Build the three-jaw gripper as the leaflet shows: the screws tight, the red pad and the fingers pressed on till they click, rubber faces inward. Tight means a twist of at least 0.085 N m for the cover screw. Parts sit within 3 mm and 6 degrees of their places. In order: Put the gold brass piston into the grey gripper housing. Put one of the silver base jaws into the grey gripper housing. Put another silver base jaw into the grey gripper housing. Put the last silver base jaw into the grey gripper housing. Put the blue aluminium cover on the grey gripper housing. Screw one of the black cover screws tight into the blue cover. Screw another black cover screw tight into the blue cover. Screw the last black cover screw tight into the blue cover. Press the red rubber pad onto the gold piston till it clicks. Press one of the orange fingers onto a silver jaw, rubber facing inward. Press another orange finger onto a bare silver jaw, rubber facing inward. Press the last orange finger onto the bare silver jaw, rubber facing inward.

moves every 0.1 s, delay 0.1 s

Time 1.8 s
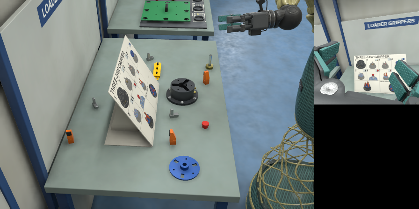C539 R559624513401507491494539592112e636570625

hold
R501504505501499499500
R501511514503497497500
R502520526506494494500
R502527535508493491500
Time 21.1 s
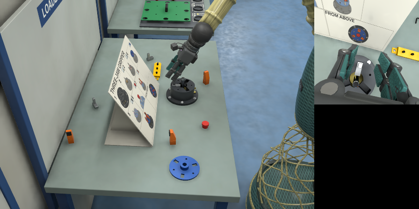C539 R518702558450586504508500600058e623571601

R481497546500515501500e497503503
R481498548501516501500
R482498547501516500500
R482500547501516500500
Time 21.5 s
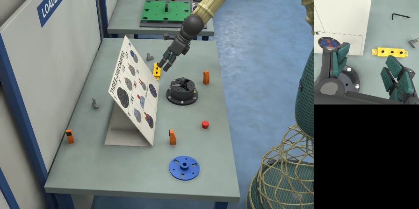C539 R510700577451586515530500596080e622573605

R481503549501516501500
R482504547501516501500
R482506545501516501500e486512502
R482508547501516501500e484514502
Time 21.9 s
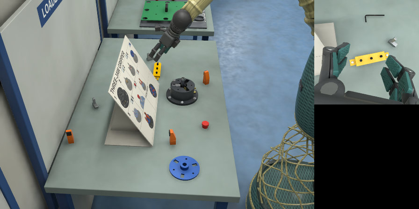C539 R501701598456586526552500586080e617577609

R482510547501516500500e483516503
R482511546501515500500e481519505
R482512545501515501500e481520506
R484512542501514501500e482520505
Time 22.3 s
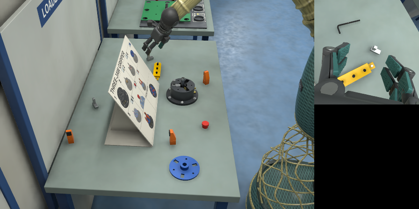C539 R493706618464586536571500571080e610585612

R488514529501510501500
R493515516501505501500
R497510506
R500503502500501500500
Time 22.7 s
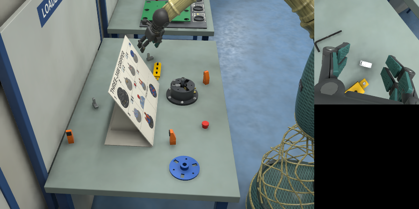C539 R488712632469585542581500559080e603593614

hold
hold
R499510499501499500460
R499520499501498500460
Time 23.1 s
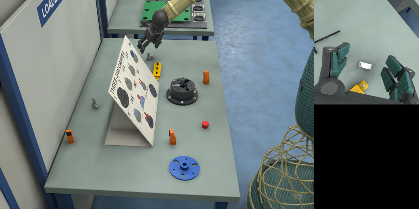C539 R487713633470585542581500558080e602593615

R499524499500499500460
R500521499500500501466
R501512499
hold
